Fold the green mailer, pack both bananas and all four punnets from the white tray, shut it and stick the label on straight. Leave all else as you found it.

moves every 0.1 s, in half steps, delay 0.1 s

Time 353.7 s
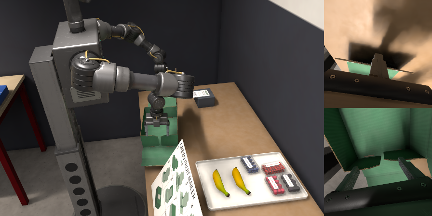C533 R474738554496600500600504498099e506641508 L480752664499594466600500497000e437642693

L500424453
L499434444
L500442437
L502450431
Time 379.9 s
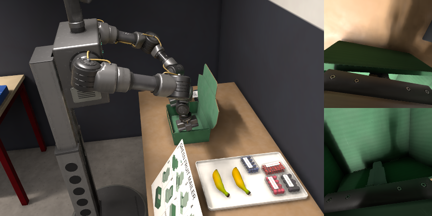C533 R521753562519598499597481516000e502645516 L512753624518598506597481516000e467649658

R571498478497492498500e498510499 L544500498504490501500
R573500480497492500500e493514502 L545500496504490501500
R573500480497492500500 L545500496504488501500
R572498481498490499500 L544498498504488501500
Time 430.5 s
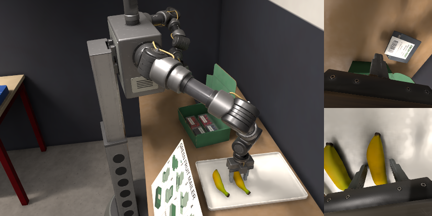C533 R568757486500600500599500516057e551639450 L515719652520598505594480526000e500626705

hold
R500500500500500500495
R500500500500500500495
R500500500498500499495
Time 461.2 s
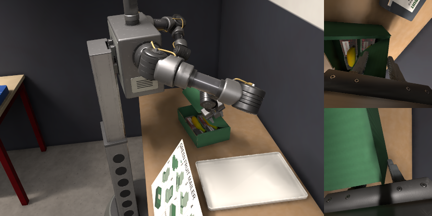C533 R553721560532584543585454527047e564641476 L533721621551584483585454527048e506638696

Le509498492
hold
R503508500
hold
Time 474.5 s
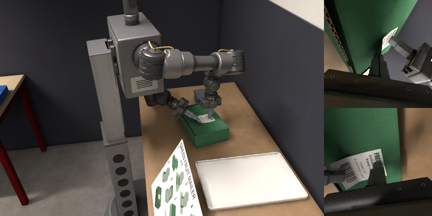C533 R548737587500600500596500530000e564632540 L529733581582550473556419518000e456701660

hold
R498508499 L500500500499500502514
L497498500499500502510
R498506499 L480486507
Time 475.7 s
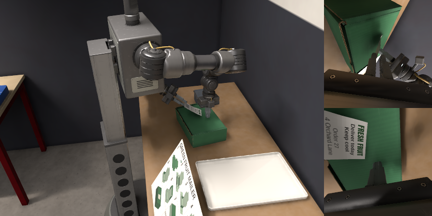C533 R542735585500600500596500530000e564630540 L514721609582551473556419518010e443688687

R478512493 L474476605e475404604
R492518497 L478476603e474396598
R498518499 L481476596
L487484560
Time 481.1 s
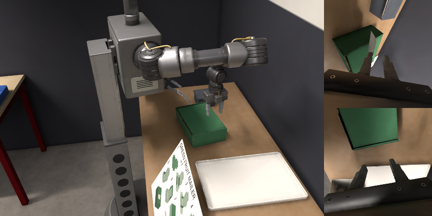C533 R549705552500600499596501529050e573605504 L508716633582551473556419518020e436664709

R539490572501502498460
R537490570501502498463e495488554
R536492569500502500500
R524494545500502500500
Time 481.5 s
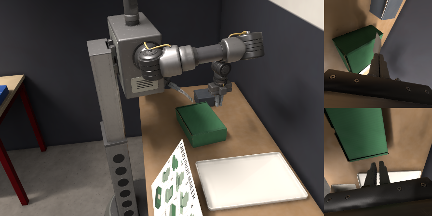C533 R556703567500600500596500527001e572603516 L508716633582551473556419518000e436664709

hold
hold
R500500497
hold
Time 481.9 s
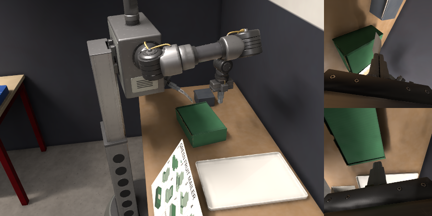C533 R558702571500600499596500527000e571603520 L508716633582551473556419518000e436664709

L509494484503498500500
L522486457508490496500
L531480428512486494500
L532480417514484495500e477646340
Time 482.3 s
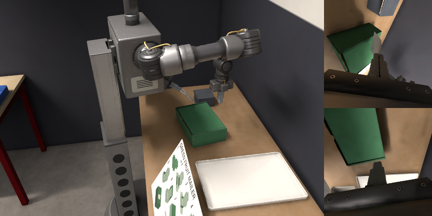C533 R558702572500600499596500527000e571603520 L511714628584550478554417517000e437671704

L532482414514482495500e451636308
L530492420512482497500e440612293
L528500426512484497500e444578295
L528504426512484497500e451550306
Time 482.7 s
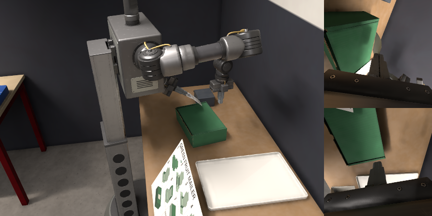C533 R558702571500600500596500527000e571603520 L519711609587549494549414515000e427702659

L528506423511484496500e460526320
L530508420511486496500e467508330
L530510420511486496500e481496348
L527508420510488497500e498490366
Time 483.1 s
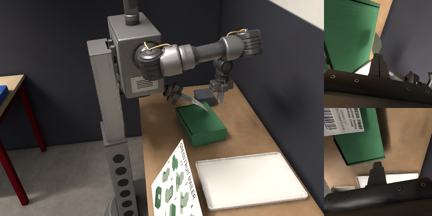C533 R558702571500600500596500527000e571603520 L525712595588547505546412513000e422705631

L520506437507490498500e502488401
L510502467
hold
L499500502
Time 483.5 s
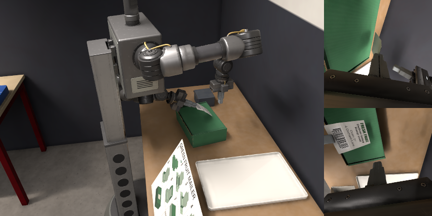C533 R559702571500600500596500527000e571603520 L528713584588545512544411512000e422703610

hold
hold
hold
L500500500
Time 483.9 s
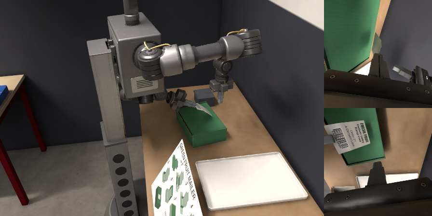C533 R558702571500600500596500527000e571603520 L528714584588545512544411512000e422703611

L500502503
hold
hold
hold
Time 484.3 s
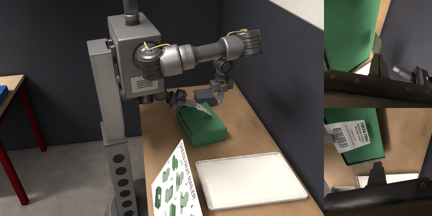C533 R558702571500600500596500527000e571603520 L528714585588545512544411512000e422703611

hold
R491516508 L504516498
R483532520 L508532499501500498500
R478540526 L507534500
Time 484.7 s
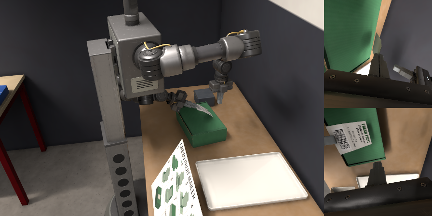C533 R557705572500600500596500527000e571604521 L529716584588545512544411512000e422703612

R480540527 L503528500
R478540526 L492524497
R476540525 L484524495
R478540523 L479528494
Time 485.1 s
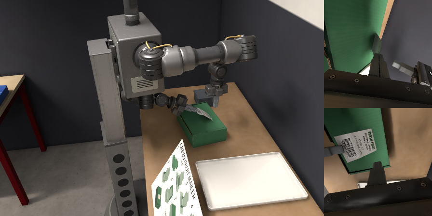C533 R552714578500600499596501527000e570613530 L528723584589545512543411512000e422704615

R479540524 L482528497
R480540527 L487532498
R479540524e488528529 L491532498
R483542520e488530526 L494532498
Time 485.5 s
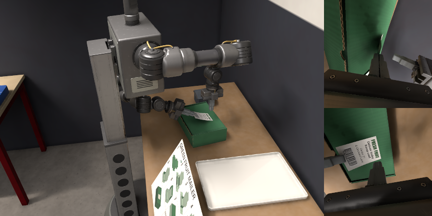C533 R548722583500600499596501527000e568619535 L525728583589545512543411512000e420703616

R488544516e488532523 L494532498
R489546514 L497520498
R492544514
R496538509 L500500500
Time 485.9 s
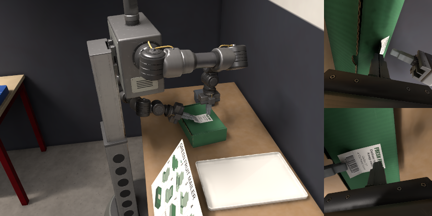C533 R546731587499600499596501527000e565626540 L524733583589544512543411512000e420704618

R499532502
R500524500
R498518499
R500510500
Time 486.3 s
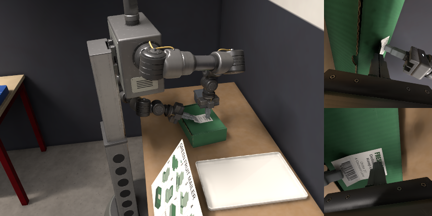C533 R545737587500600500596500527000e563632541 L524733583589545512543411512000e420704618

R500510500
hold
hold
L500500500500500503514
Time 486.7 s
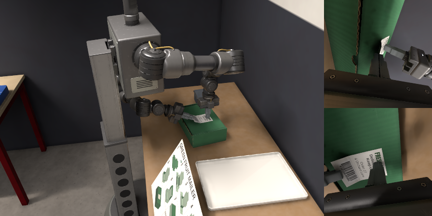C533 R545737587500600500596500527000e563632541 L524733583589544512543411512000e420704618

L500500500499500502509
L500500500500500500500
hold
hold
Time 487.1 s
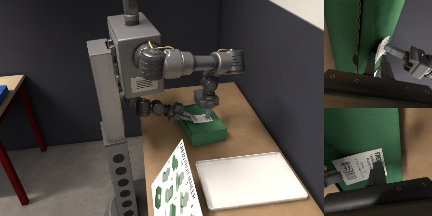C533 R545737587500600500596500527000e563632541 L524733583589545512544411512014e420704618

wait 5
L502500501
hold
hold
L497496500
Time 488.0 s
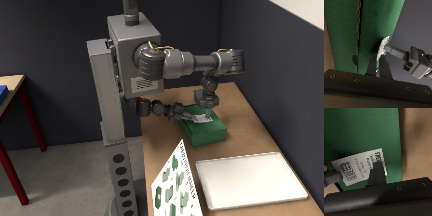C533 R545737587500600500596500527000e563632541 L524733583589545512544411512009e420704617

L492494501
L486492499
L484492498
L481490498
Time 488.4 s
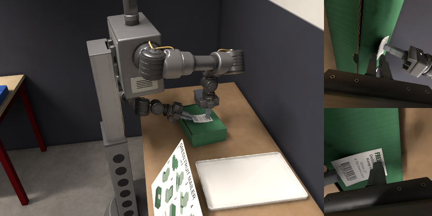C533 R545737587500600500596500527000e563632541 L522732583589545512544411512009e417703617

L480490500
L486494499
hold
hold
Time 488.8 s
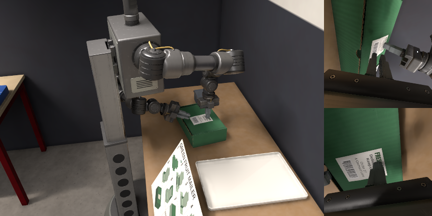C533 R545737587500600500596500527000e563632541 L518730582588545512544411512009e415702617

hold
L486490532496506502500
R497508500 L469480562492514504500
R494494498 L463474580489518504500e469490632
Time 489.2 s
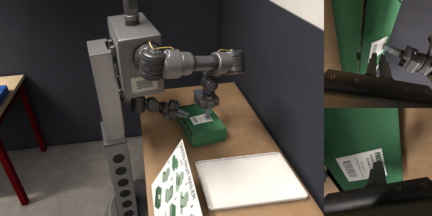C533 R545737587500600500596500527000e563632542 L515728588588546507545412512009e411702627

R485480496 L466474582488518506500e479482642
R466480492 L468474586485518506500e489470662
R448490486 L468476589482520507500
R455506486 L472476594481522508500
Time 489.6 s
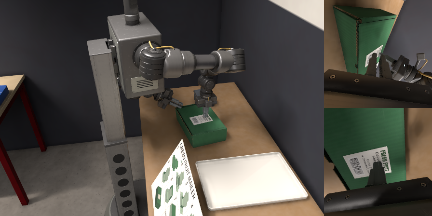C533 R539734585500600500596500527000e564631542 L508723606586550490551415515009e408696660

R478516496 L476478599481524508500
R494522501 L477480600481524508500
R500520500 L480482593483522510500
R500514497 L487488558490514507500
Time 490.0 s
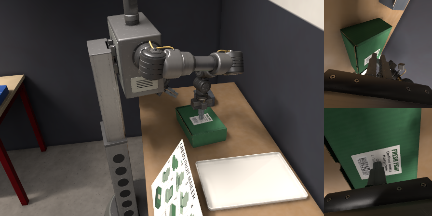C533 R536737585500600499596500527000e563634542 L503718626579553470559421516009e416670701

hold
L500500500
R498506496 L503500500500500500500
R494494495 L502500501
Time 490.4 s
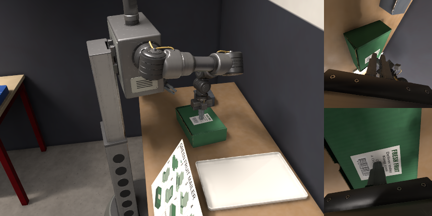C533 R536737585500600500596500527000e563634542 L502718629578554467561422516009e417665705

R486480492e503482502
R466478489e500488507
R449490484e496502509
R458506489e493514510
